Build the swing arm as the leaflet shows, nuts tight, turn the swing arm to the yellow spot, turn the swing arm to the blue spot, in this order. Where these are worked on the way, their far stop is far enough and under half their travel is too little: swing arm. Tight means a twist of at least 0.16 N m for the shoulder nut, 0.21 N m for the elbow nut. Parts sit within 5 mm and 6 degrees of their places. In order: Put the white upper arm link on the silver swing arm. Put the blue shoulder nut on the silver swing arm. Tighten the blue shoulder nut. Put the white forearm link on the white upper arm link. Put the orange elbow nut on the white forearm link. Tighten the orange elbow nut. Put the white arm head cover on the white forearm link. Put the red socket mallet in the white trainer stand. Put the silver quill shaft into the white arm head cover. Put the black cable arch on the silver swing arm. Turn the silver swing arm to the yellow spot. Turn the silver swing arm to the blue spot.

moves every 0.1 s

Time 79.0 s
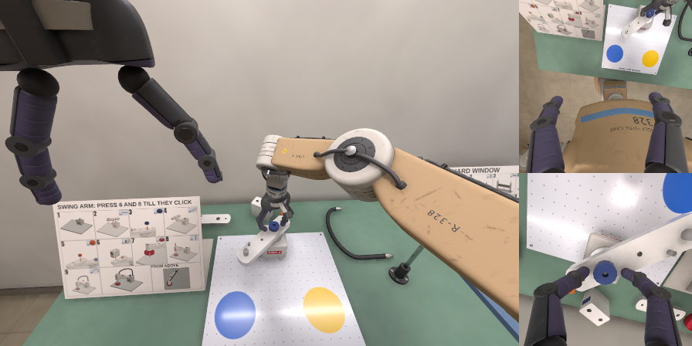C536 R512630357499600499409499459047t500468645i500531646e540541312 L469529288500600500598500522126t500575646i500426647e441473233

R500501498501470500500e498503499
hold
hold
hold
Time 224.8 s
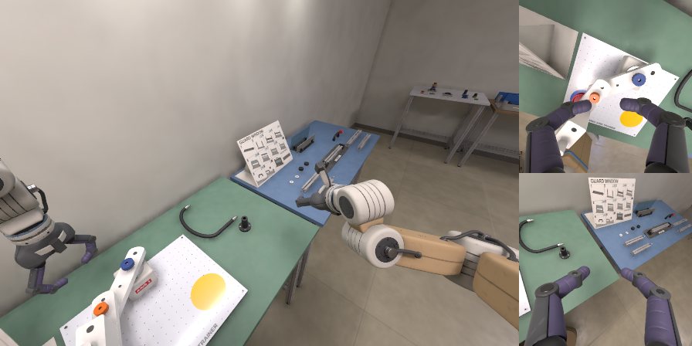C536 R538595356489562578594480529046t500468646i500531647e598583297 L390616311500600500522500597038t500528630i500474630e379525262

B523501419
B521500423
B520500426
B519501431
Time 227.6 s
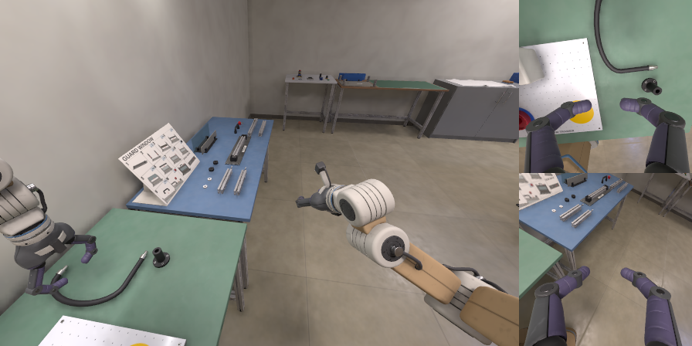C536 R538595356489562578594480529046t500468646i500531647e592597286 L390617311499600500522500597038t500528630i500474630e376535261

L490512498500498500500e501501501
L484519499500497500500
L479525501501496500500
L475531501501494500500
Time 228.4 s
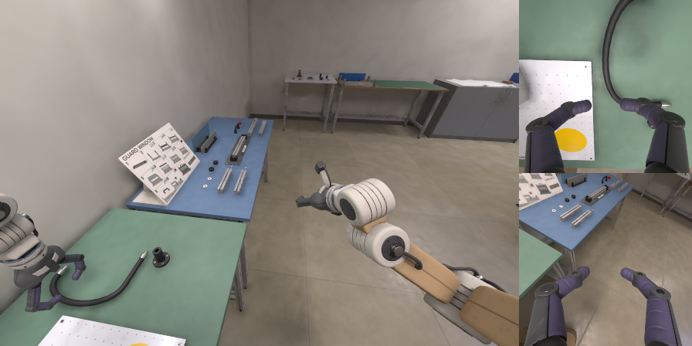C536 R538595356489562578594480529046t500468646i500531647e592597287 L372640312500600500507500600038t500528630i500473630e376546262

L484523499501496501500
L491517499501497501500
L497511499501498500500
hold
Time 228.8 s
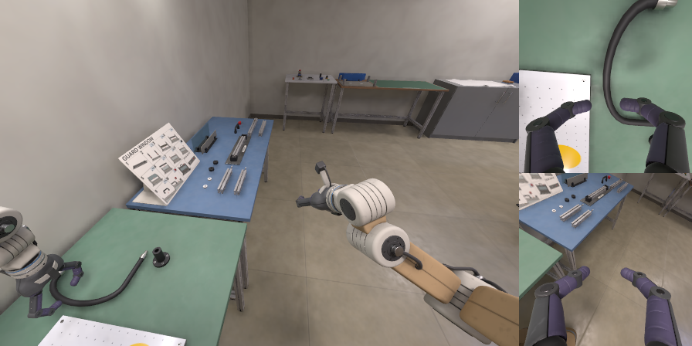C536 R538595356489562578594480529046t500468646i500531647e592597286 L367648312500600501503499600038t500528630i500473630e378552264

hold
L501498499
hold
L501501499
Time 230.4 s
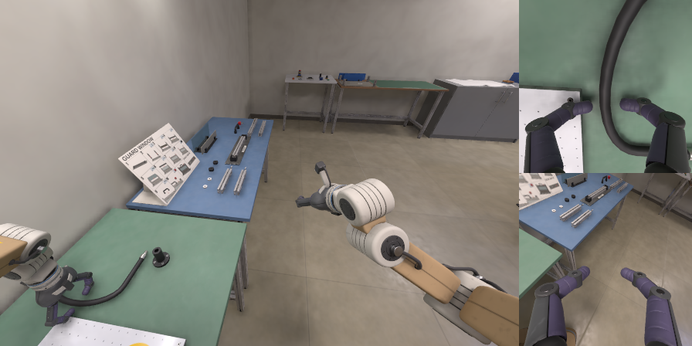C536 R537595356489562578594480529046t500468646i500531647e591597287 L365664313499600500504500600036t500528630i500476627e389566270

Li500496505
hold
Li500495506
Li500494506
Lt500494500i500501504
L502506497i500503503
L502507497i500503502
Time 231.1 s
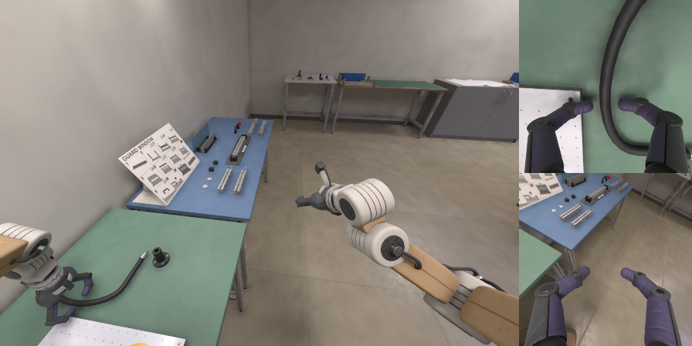C536 R537595356489562578594480529046t500468646i500531647e591597287 L365664313499600500504500600030t500523630i500477629e390566270

L502507498t500497500i500503502
Li500502502
Lt500498500i500502503
Lt500497500
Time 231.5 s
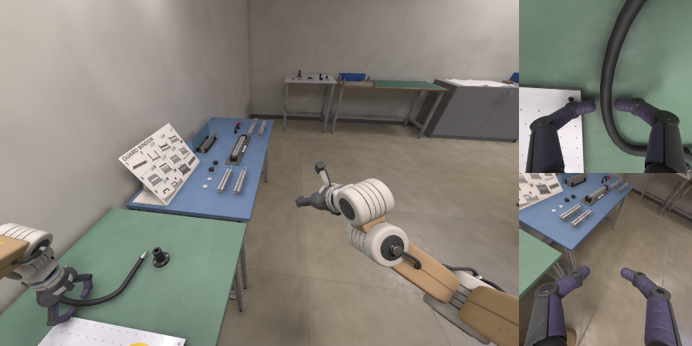C536 R537595356489562578594480529046t500468646i500531647e591597287 L365664313499600500504500600024t500520630i500480628e390566271

L501505499t500496500
Lt500496500i500502503
L500504498t500497500i500497503
Lt500497500
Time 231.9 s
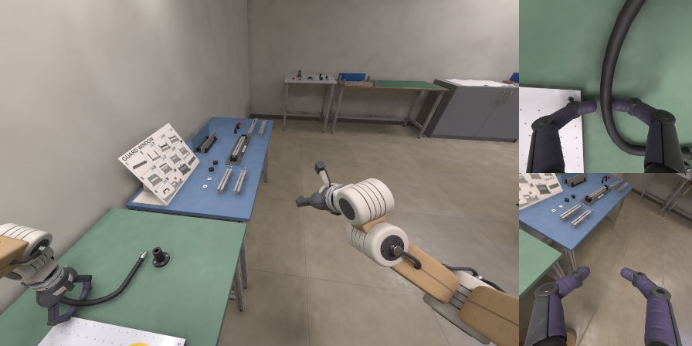C536 R537595356489562578594480529046t500468646i500531647e591597287 L365664313499600500504500600019t500516630i500481628e390566270

L500503499t500497500
Lt500497500
Lt500497500
L500502497t500497499
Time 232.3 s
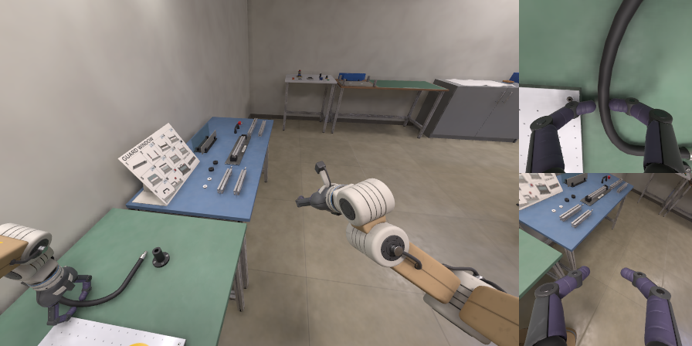C536 R537595356489562578594480529046t500468646i500531647e591597287 L365664313499600500504500600017t500513631i500480628e390566270

Lt500497499
Lt500497500
Li500497502
Lt500498500
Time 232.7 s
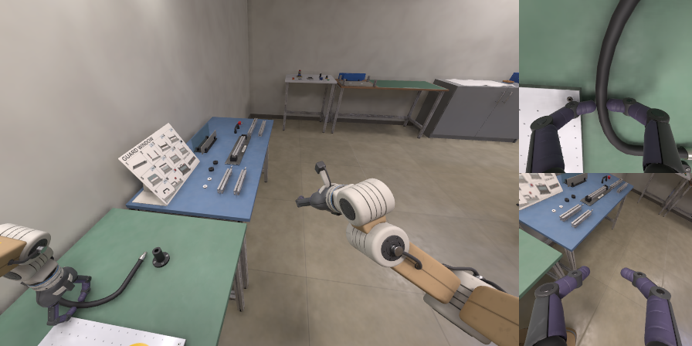C536 R537595356489562578594480529046t500468646i500531647e591597287 L365664313499600500504500600013t500509630i500480628e389566270

Lt500497500
hold
Lt500497500
Lt500500498i500501501
Lt500500498i500503501
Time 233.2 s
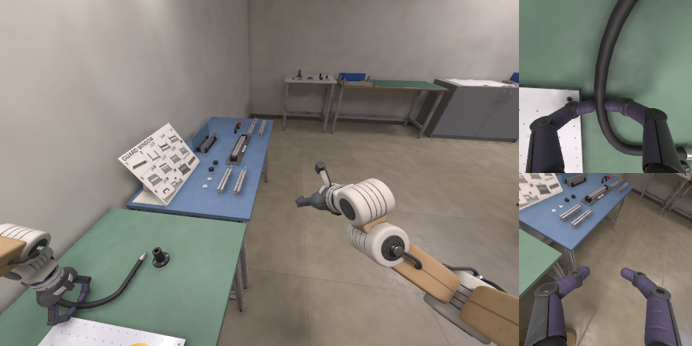C536 R537595356489562578594480529046t500468646i500531647e591597287 L365664313500600501504500600011t500507630i500480628e389566270

L500501496
Lt500498499
Li500503500
Lt500496498
Li500505499
L500500497t500496497
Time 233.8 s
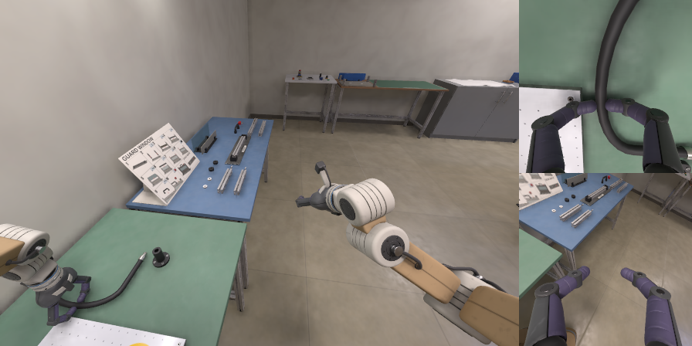C536 R537595356489562578594480529046t500468646i500531647e591597287 L365664313500600501504499600011t500508629i500481628e388565269

L500496497t500495497i500507498
L501488497
L502475497t500494496i500509497
L502464498502495498500t500493495i500510496
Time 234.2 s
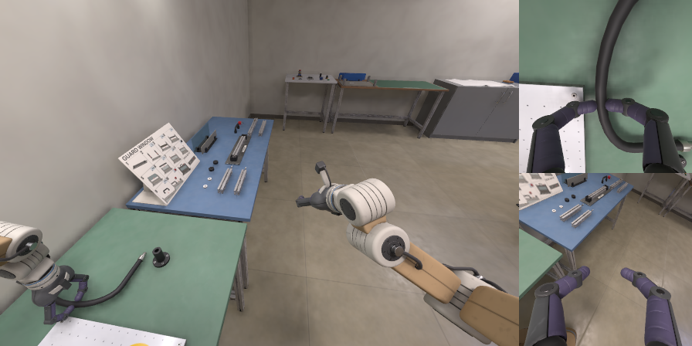C536 R538595356489562578594480529046t500468646i500531647e592597286 L366659312499600501504499600011t500508630i500481629e383560266

L504459499505483492500t500492495
L506457499508473486500i500511495
L507456499510471482500t500494498i500508498
L509456499509473481500t500505504i500495505
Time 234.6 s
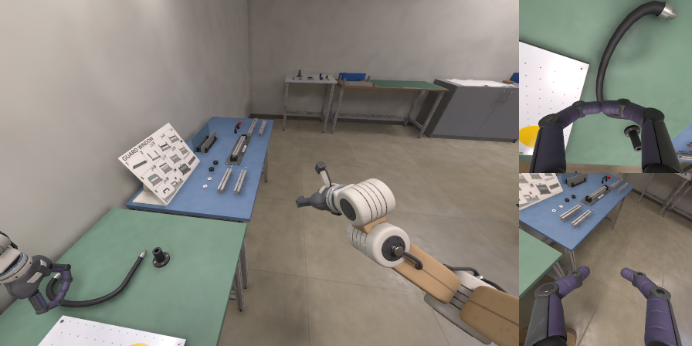C536 R538595356489562578594480529046t500468646i500531647e592597286 L368642313514598514471490595000t500501626i500489626e370551253

L499514498496510506500t500503504i500500505
L496532498i500501503
Li500504501
L501498498500500501500i500505500
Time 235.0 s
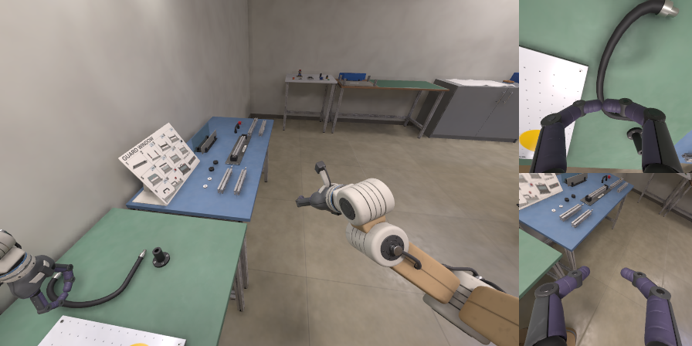C536 R537595356489562577594480529046t500468646i500531647e591597286 L367646312510599510480492598000t500505630i500489630e373553257

Li500505500
Li500505500
Li500503499
Lt500495497i500507496
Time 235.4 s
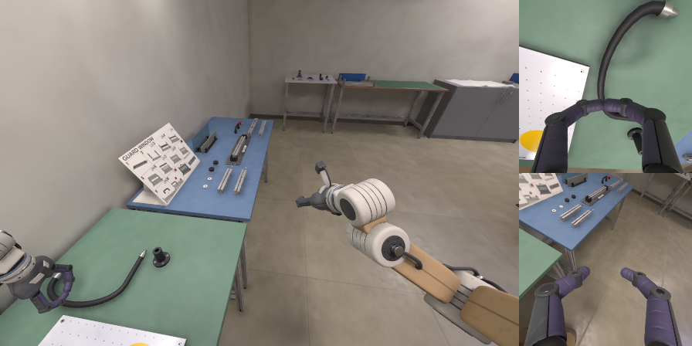C536 R538595356489562578594480529046t500468646i500531647e592597287 L367646313509599510479492598000t500505630i500492631e373553257

Lt500491494i500513491
Lt500489492i500517488
Li500516489
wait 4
L502498499
hold
hold
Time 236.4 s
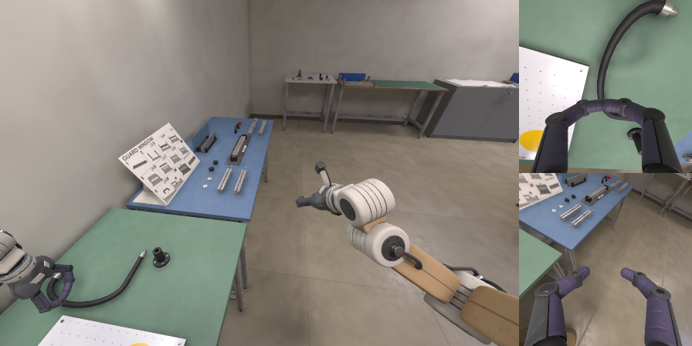C536 R538595356489562578594480529046t500468646i500531647e592597287 L367646313509599510479492598000t500504630i500492630e373553257

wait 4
B500501499
B499502496
B498502495
hold
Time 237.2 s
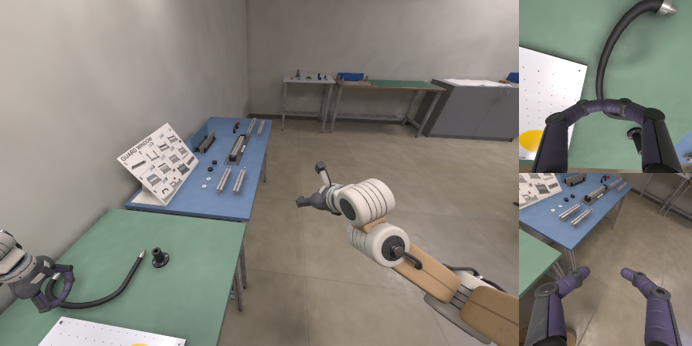C536 R538595356489562578594480529046t500468646i500531647e592597286 L368646313509599510479492598000t500504630i500492630e373553257

hold
hold
L501500497498505503500
L501502495495510507500t500496495i500510492
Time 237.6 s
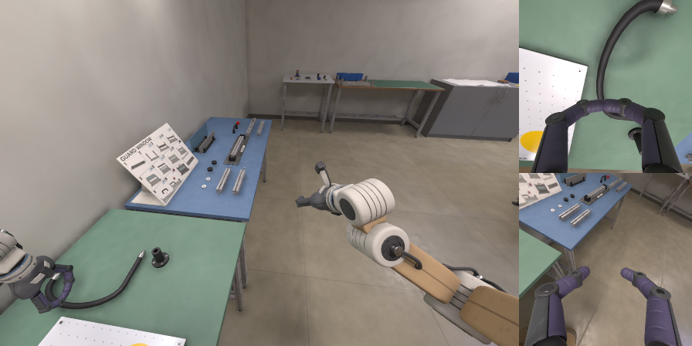C536 R538595356489562578594480529046t500468646i500531647e592597287 L367646312508599508482493598000t500504630i500492630e373553258

L501503495495510508500t500509500i500496498
L501503497496508506500t500520502i500483500
L501501498497505504500t500521502i500480502
L501499498t500516501
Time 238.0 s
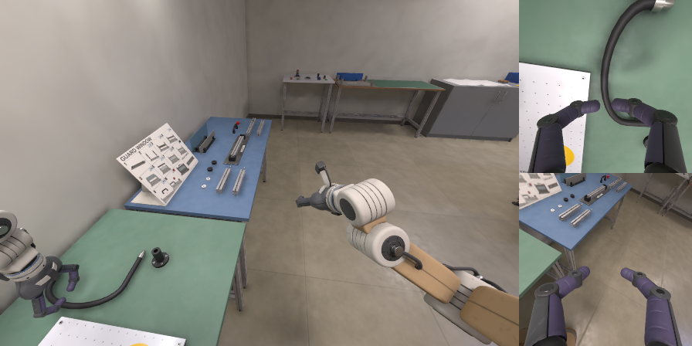C536 R538595356489562578594480529046t500468646i500531647e592597287 L367648311500600502495498600023t500520631i500481630e377553262

hold
hold
hold
hold
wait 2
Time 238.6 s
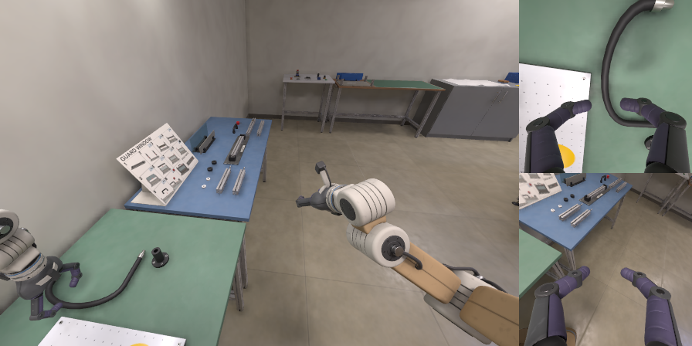C536 R538595356489562578594480529046t500468646i500531647e592597287 L367648311499600501495499600038t500528631i500473631e377553262

Le503508501
Le503512500
L501499498
L501504501e508510505
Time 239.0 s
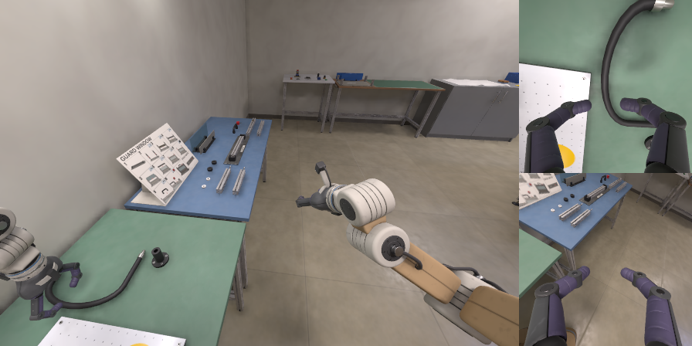C536 R538595356489562578594480529046t500468646i500531647e592597287 L367648311499600501495499600038t500528631i500473631e377556262

L501511504
L502518505
L502521505
L501520503
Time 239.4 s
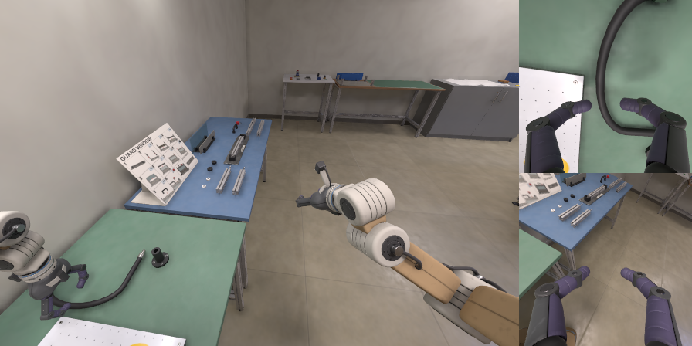C536 R538595356489562578594480529046t500468646i500531647e592597287 L367656313500600501495499600038t500528631i500473631e384562267

L501516501
L501512499
L501509499
L501506498
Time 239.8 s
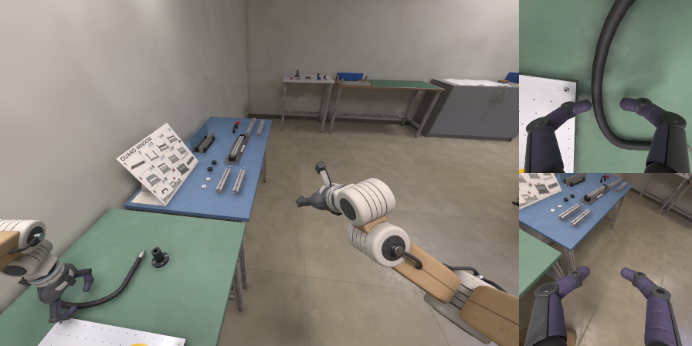C536 R538595356489562578594480529046t500468646i500531647e592597287 L367662314500600501495499600038t500528631i500473631e392567271

L501503498e515508505
L501501498
hold
L501500500501500500500
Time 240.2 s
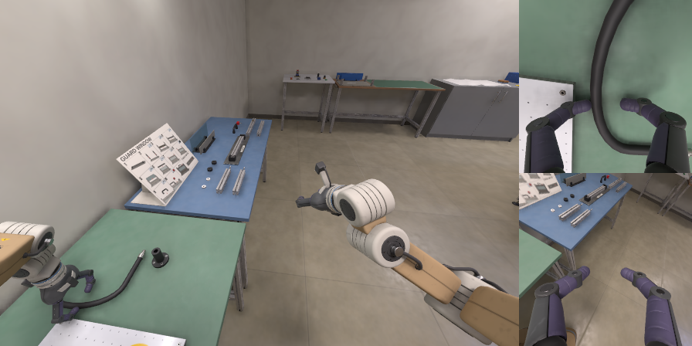C536 R538595356489562578594480529046t500468646i500531647e592597286 L367664314499600501495499600038t500528631i500473631e396569272

L501500502
L501501502
L501501504
L500500506
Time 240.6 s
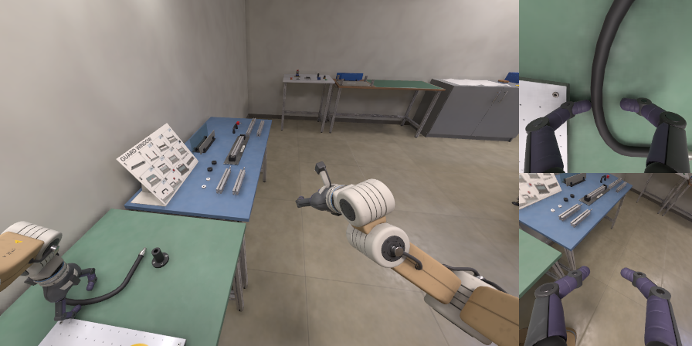C536 R538595356489562578594480529046t500468646i500531647e592597286 L366665316499600502495498600039t500528631i500473631e397571273

L500499507
L501498505
L503498504e506507500
L502498503
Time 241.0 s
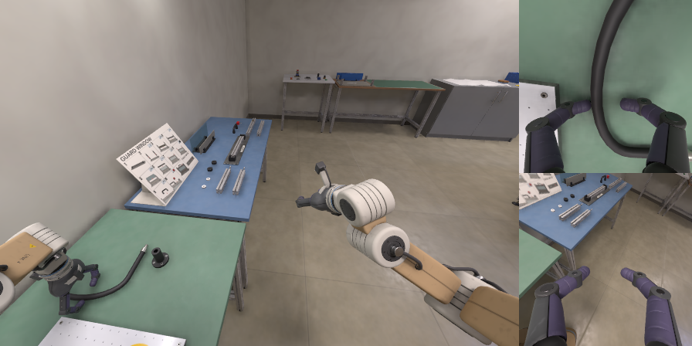C536 R538595356489562578594480529046t500468646i500531647e592597286 L366665320499600502495498600039t500528631i500473631e400573273

L502498500
hold
hold
hold
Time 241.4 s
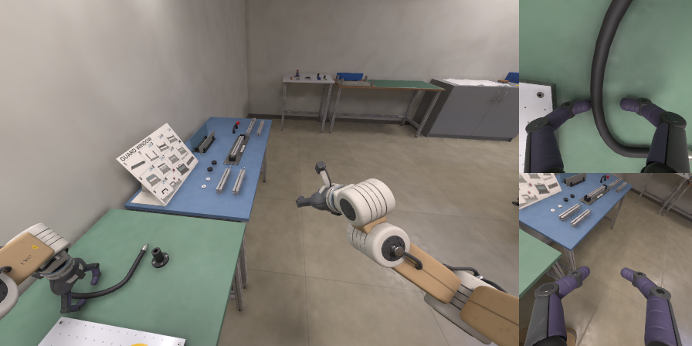C536 R538595356489562578594480529046t500468646i500531647e592597286 L367665320499600502495498600039t500528631i500473631e400573273

L501498494t500494500i500504500
L501499490t500493500i500505500e496496500
Li500505500
L501498495i500505500
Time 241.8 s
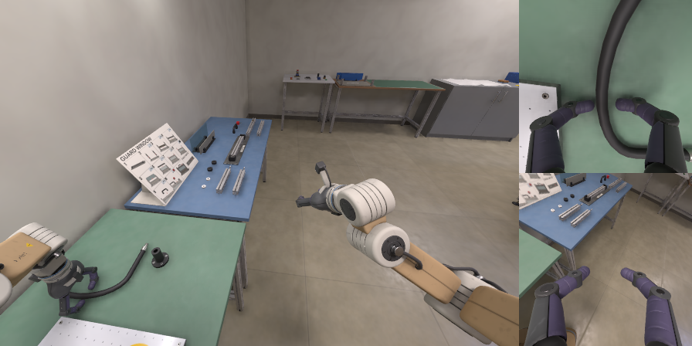C536 R538595356489562578594480529046t500468646i500531647e592597286 L366666319499600502495498600027t500521631i500478630e399572273

Li500505500
Lt500499499i500505500e497497500
L501497497t500497499i500505500
Lt500497500i500505501
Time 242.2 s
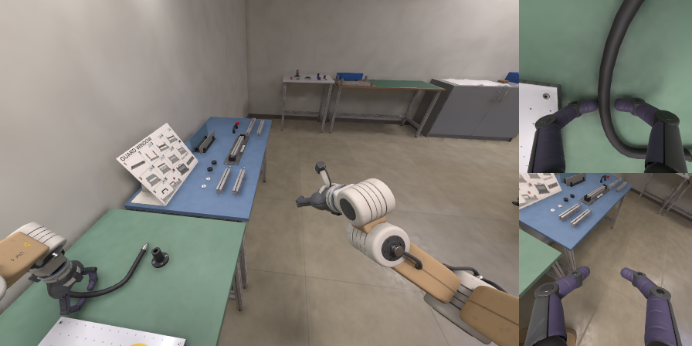C536 R538595356489562578594480529046t500468646i500531647e592597287 L366665318499600502495498600020t500519630i500483630e398571273

Lt500496500i500505500
Lt500497500i500505500
Lt500496500i500505500
Lt500501500i500501500
L501496497t500497498i500507496
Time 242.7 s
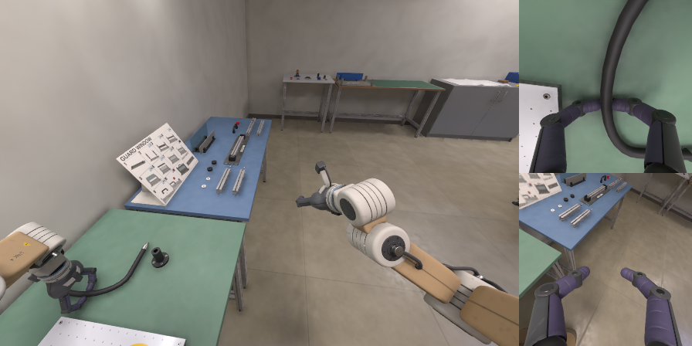C536 R538595356489562578594480529046t500468646i500531647e591597287 L366665318499600502495498600013t500516631i500487631e397570273

Lt500493495i500513492
Lt500490493i500516489
Lt500490494i500515491
Lt500489495i500516491
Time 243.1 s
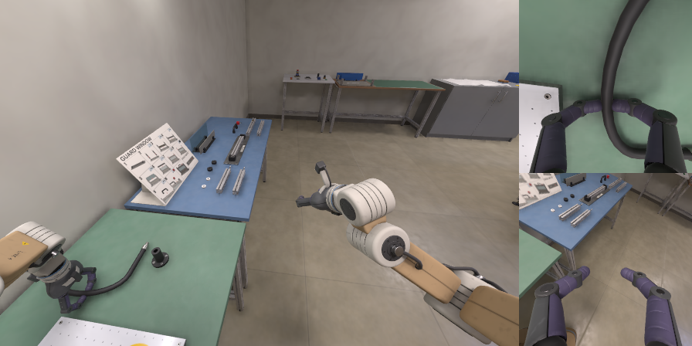C536 R538595356489562578594480529046t500468646i500531647e592597286 L366665318499600502495498600010t500515629i500489630e397570273

hold
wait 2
L502497497
L503496496
L502496497500501500500
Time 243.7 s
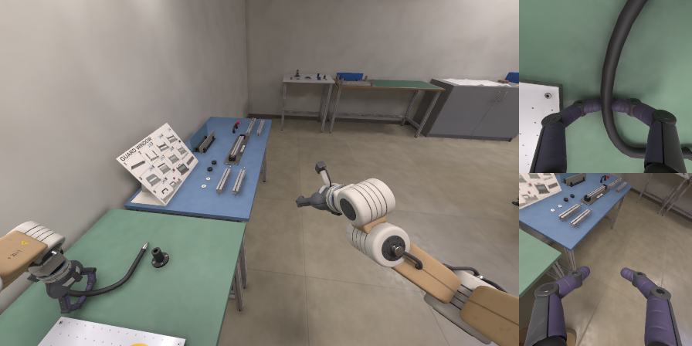C536 R538595356489562578594480529046t500468646i500531647e592597286 L366665318499600502495498600010t500515629i500489630e397569273

hold
L502498497
hold
L501496497
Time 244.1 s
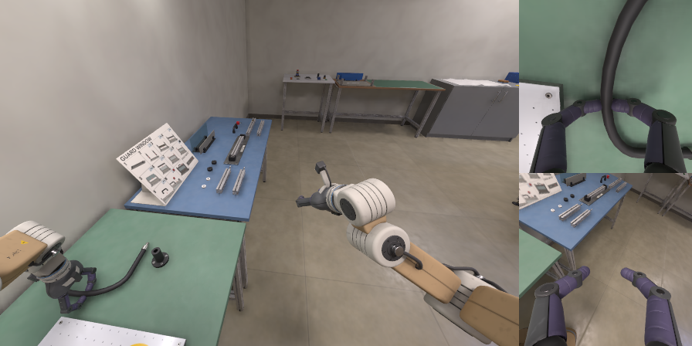C536 R538595356489562578594480529046t500468646i500531647e592597286 L366665318500600502496498600010t500515629i500489630e397570273

L501494497
L502485497500499500500
L502470497
L506457497498494498500
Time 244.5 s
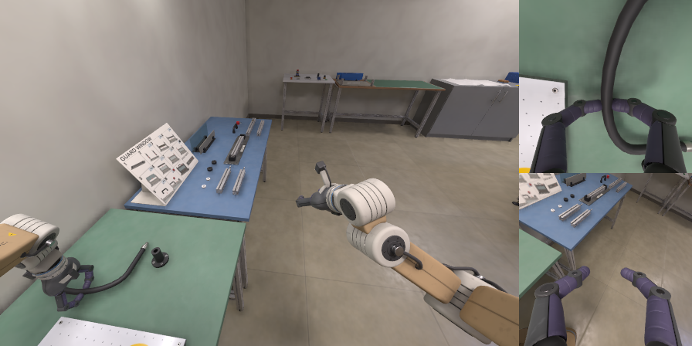C536 R538595356489562578594480529046t500468646i500531647e592597286 L366659318499600502495498600010t500516630i500489630e392563272

L514453496493484494500
L523456496491477492500
L532457498492476491500
L536461494493477490500e497474502
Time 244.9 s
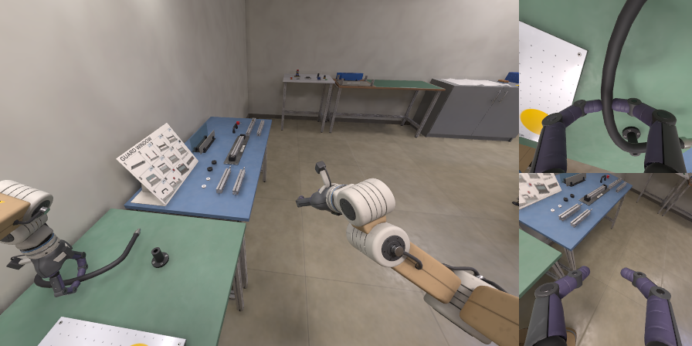C536 R538595356489562578594480529046t500468646i500531647e592597286 L373643318508599494472508596010t500516630i500489630e395554277

L535464492494479489500e484470493
L534462492495481488500e480470489
L533462494496483489500e484474489
L533460495496483488500t500489493i500515492e485474487
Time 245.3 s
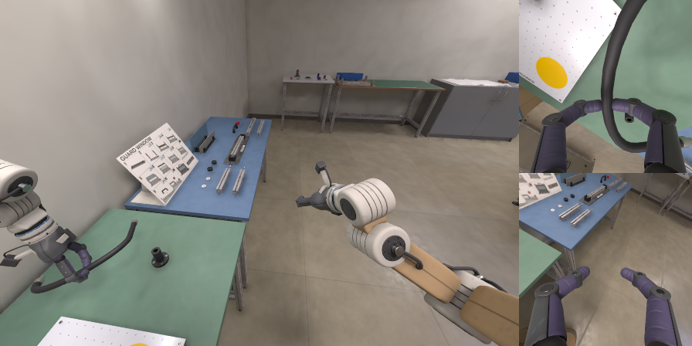C536 R538595356489562578594480529046t500468646i500531647e592597287 L389625317527596492445522581010t500516630i500489630e386541272

L532461493497485488500
L529460491497485488500e483478481
L524457492497486488500e486476482
L519460493497488489500
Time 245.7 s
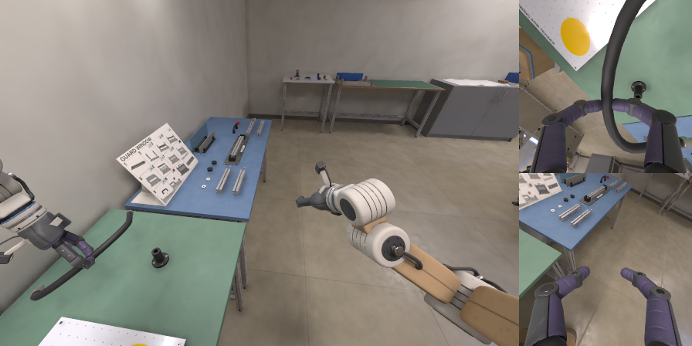C536 R538595356489562578594480529046t500468646i500531647e592597286 L401609315544590496434535566010t500516630i500489630e378531263

L516463493497489490500e490487485
L513469494498491491500
L509476494499494493500
L505485496499497495500
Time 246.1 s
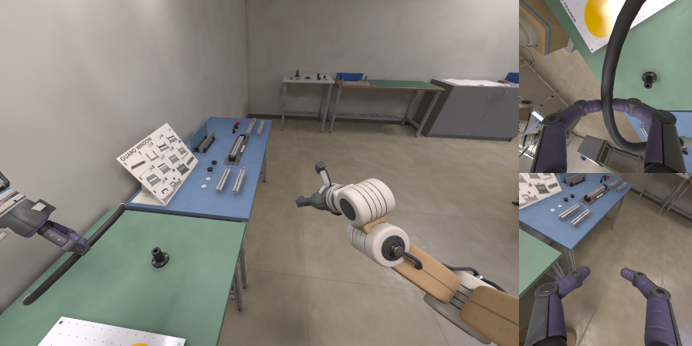C536 R538595356489562578594480529046t500468646i500531647e592597287 L406595313554584501430545556010t500516630i500489630e373526256

L503493498
hold
L501498498
hold
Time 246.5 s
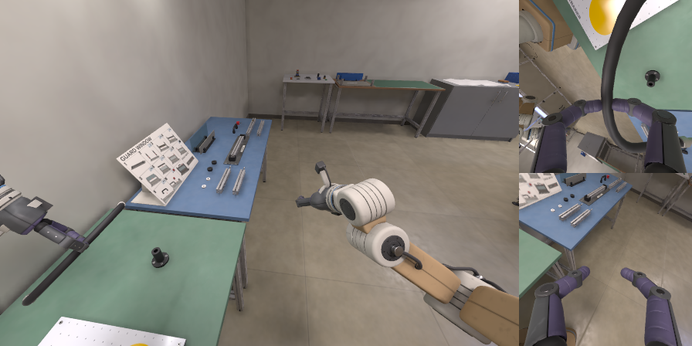C536 R538595356489562578594480529046t500468646i500531647e592597286 L407594313556583501431547555010t500516630i500489630e373526256

B497501501
B489505504
Lt500488492i500514493 B479510509
L500498495 B468514513
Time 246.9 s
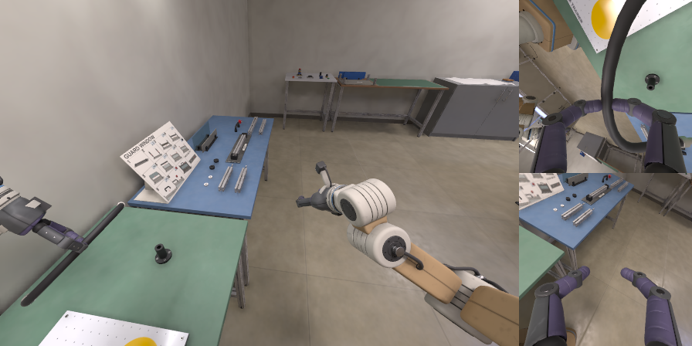C536 R538595355489562577594481529046t500468646i500531647e591597285 L406594312556583500431547555010t500516630i500489630e372526254

B458517517
B450521520
B443524523
B441524524
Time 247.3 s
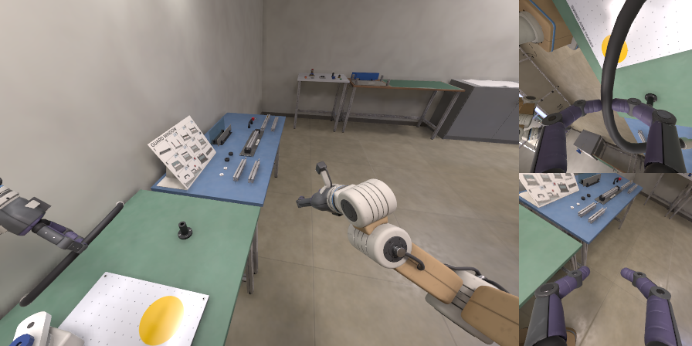C536 R538595355489562578594480529046t500468646i500531647e591597283 L407594312556583501431547555010t500515630i500489630e372526250

B441524524
B443524523
B447523521
B455519518
